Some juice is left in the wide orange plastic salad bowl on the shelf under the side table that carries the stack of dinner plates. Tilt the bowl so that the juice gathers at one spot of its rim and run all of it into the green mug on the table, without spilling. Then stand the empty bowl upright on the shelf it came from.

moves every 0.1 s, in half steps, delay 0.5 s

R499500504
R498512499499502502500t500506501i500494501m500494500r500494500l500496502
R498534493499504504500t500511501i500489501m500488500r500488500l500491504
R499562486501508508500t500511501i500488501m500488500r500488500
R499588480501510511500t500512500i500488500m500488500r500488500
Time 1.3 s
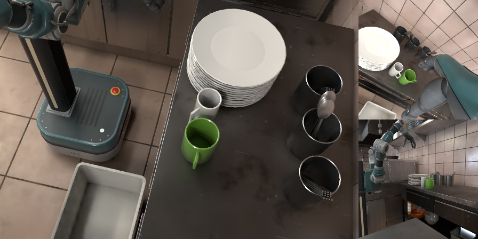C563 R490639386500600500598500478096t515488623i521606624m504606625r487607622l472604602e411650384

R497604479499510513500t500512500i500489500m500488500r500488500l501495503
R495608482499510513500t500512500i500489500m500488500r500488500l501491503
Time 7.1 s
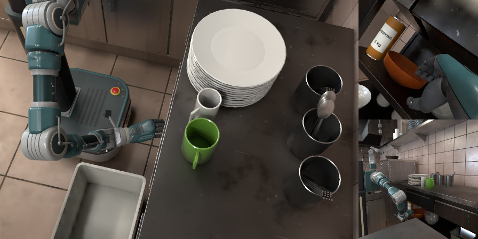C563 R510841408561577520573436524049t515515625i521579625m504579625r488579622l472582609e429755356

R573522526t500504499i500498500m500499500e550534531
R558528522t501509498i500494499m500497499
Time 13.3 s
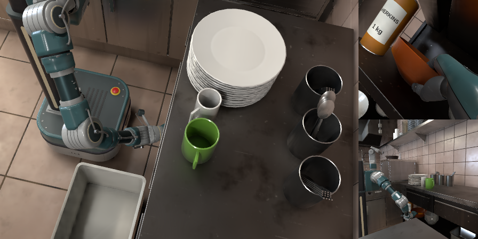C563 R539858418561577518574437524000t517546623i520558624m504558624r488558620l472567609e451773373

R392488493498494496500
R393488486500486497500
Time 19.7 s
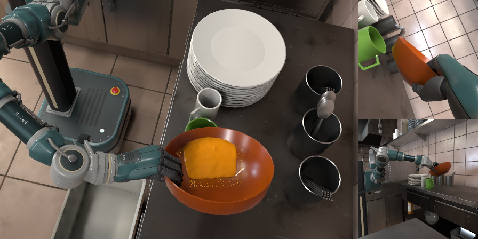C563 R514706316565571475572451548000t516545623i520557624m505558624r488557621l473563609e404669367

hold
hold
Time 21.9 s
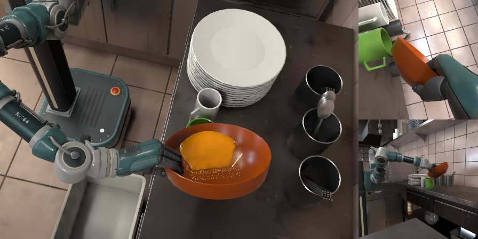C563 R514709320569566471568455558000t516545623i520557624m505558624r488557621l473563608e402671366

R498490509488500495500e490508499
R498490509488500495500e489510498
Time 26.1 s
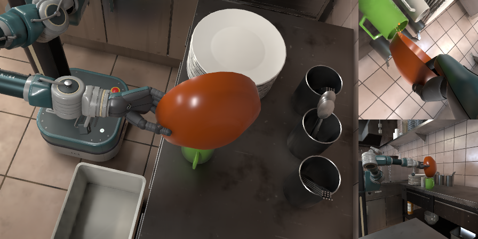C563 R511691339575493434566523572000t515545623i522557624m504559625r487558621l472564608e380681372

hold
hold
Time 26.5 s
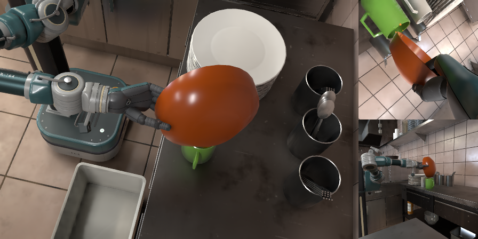C563 R511690341575488435566528570000t515545623i522557624m504559625r487558621l472563608e379682372

hold
R500500497505504488500
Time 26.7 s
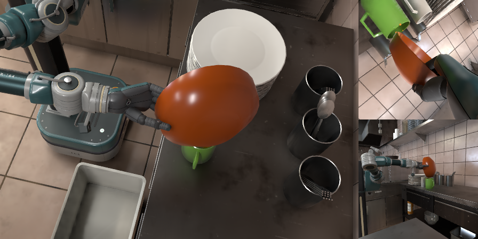C563 R511690341575488435566527570000t515545623i522557624m504559625r487558621l472563608e379682372

R501504490510508479500
R503508484518508476500i498489496m501490495l501498500
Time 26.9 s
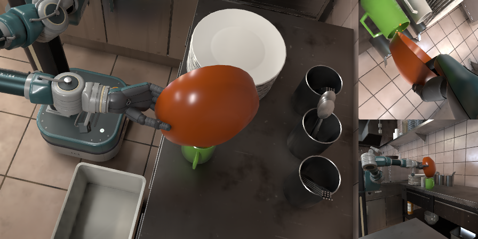C563 R511690341575488435566527570000t515545623i522557624m504559625r487558621l472563608e379682372

R506508481524506479500
R507506477532504488500
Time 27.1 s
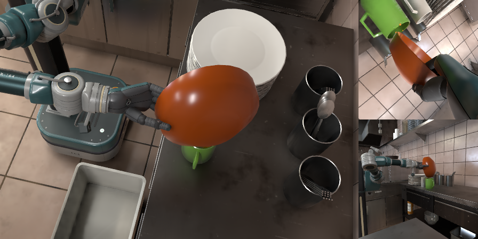C563 R511690341575488435566527570000t515545623i522557624m504559625r487558621l472563608e379682372

R505504473537502497500i500488495
R504504471539500504500
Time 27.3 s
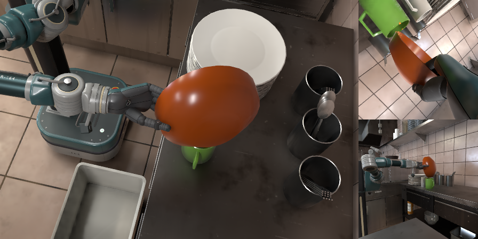C563 R511691340573486433568523569000t515545623i522557624m504559625r487558621l472563608e379685371

R505504470539500504500
R505506470540500503500
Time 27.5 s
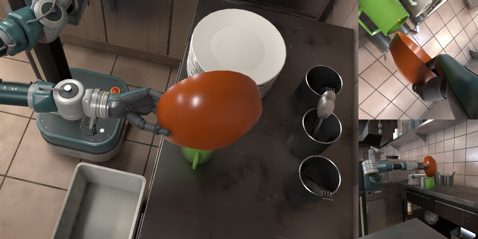C563 R511692338570485430571512569000t515545623i521558624m504559625r487558621l472563609e379694367

R504508471540500503500
R502510473540500503500
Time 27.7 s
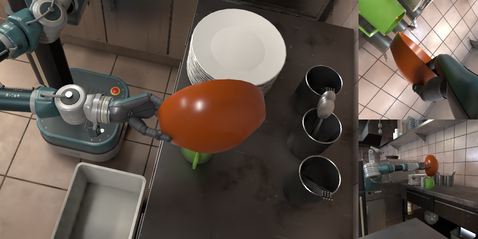C563 R512693334569492428572502569000t515545623i520558624m504559625r487558621l473563609e380698365

R504510474539500504500
R504512474539500504500
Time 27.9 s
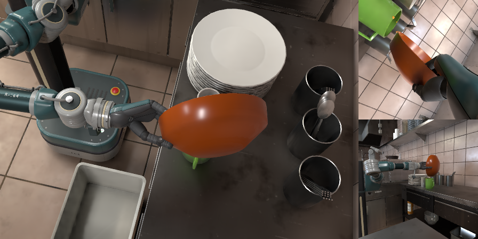C563 R513694331569504428573494569000t515545623i521557624m504559625r487558621l473563609e381693366

R498514475537498503500
R479516476530488502500
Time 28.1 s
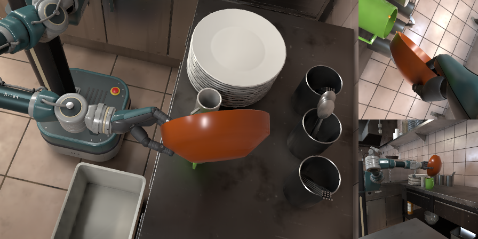C563 R513696328569516429573485567000t515545623i521557624m504559625r487558621l473563609e383687367

R454518476523478501500
R436518482520472501500
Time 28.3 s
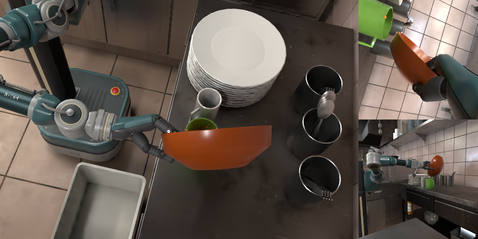C563 R514698325568528432573477564000t515545623i521557624m504558625r487558621l473563609e386681368

R428520488520470504500
R432522493522470508500
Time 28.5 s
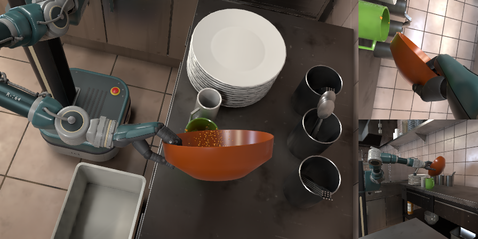C563 R514700322567539437574470560000t515545623i521557624m504558625r487558621l473563609e390675370

R436524497525470511500
R441526504528472514500
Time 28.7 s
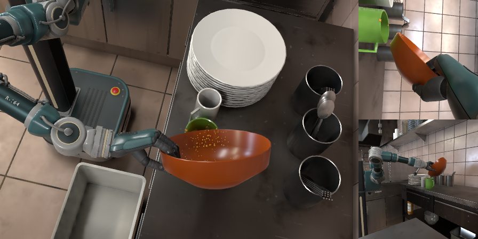C563 R512703319570546445571465561000t515545623i521557624m504558625r487558621l473563609e392671371

R442528508529476515500
R444532512529478515500t501535478i499489496r501495498l500498500
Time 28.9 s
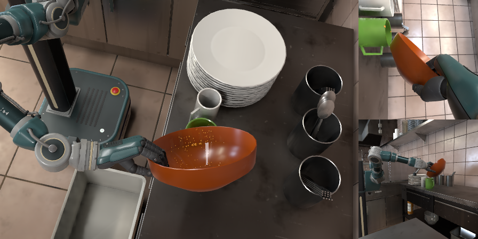C563 R505705318574551457565461566000t515545623i521557624m504558625r487558621l473563609e392670372

R443534517528478517500e523512480
R443538522528478519500e523512483
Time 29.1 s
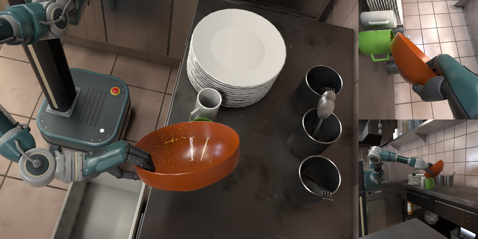C563 R498708317576557469559458569000t515545623i521557624m504558625r487558621l473563609e393670371

R442542527528480522500e517514483
R439552537528482522500e509516484
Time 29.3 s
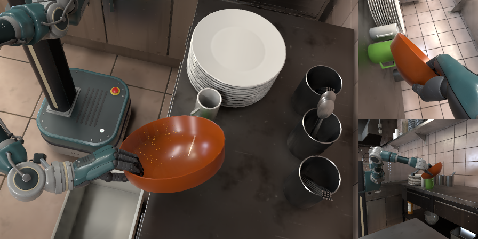C563 R491711318575564483555454570000t515545623i521557624m504558625r487557621l473563609e395670370

R435558544528482522500e503516487
R436566553524484521500
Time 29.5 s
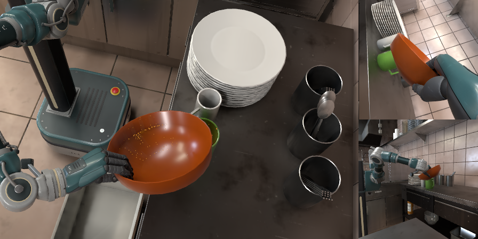C563 R485714320572569496552450569000t515545623i521558624m504558625r487557621l473563609e396671369

R437572557521486518500
R440576562517490514500
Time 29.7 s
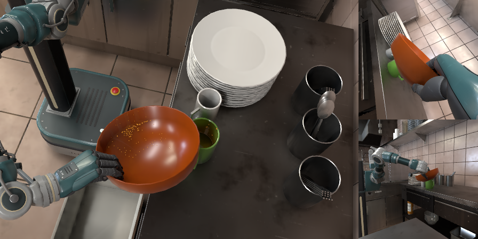C563 R479719322566574508551447568000t515545623i521558624m504558625r488557620l473562609e398671367

R443578565511492509500
R448580566506494505500
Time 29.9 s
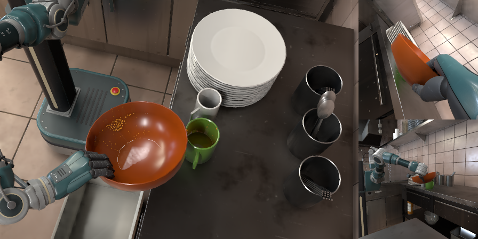C563 R472725326559578520551445566000t515545623i521558624m504558624r488557620l473562609e399672367

R453584566503494503500
R461586566
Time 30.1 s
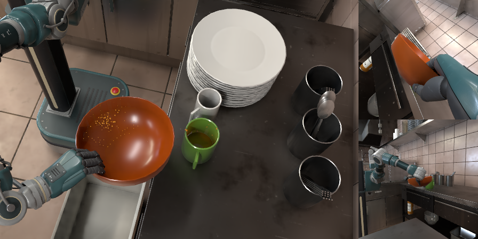C563 R465732332551581529552444564000t515545623i521558624m504558624r488557620l473562609e399673366

R465586568
R466588569t502535478i499488495r500497499l500498499
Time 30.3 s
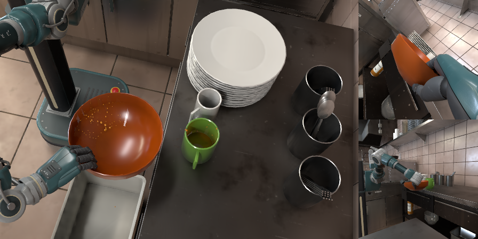C563 R458740339546581535553443563000t515545623i521558624m504558624r488557620l473562609e398673367

R471590567
R478590568
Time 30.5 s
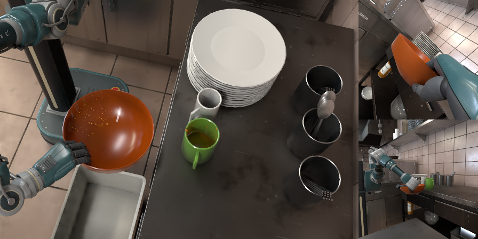C563 R453749346544582537553443563000t515545623i521558624m504558624r488556620l473562609e396673368

R483592568501500498500
R490594566501502498500
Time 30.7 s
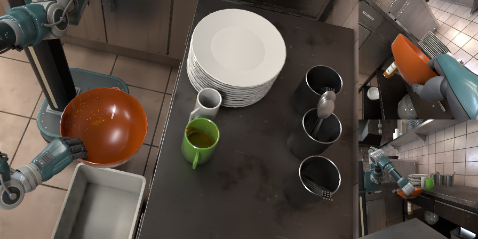C563 R449759353543582538552443563000t515545623i521558624m504558624r488556620l473562609e395674367

R500594564501504498500
R508596560500504500500
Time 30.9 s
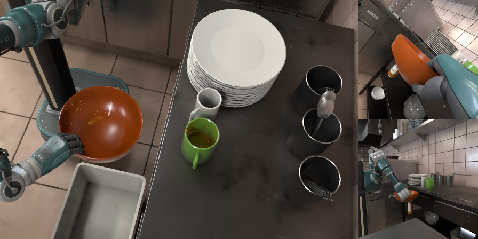C563 R445768360543582538552443563000t515545623i520558624m504558624r487556620l473561608e394676366

R517596560500504500500
R525596556500504500500
